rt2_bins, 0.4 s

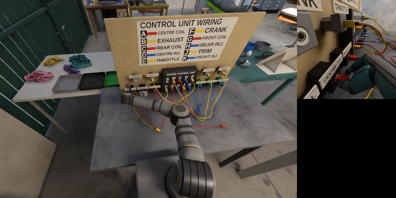R 637 100 64, 74 -1 -67, -2 -100 0, 2, tips 12 30 104, 13 52 105, 6 38 53. Base. Head -8 49. Camera 15 147 707, 65 -9 -75, -14 -99 0

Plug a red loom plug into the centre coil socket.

0 131 128 128 128 128 128 255 128 128 128 128 128 128 128 128 128 128 128 128 128 128
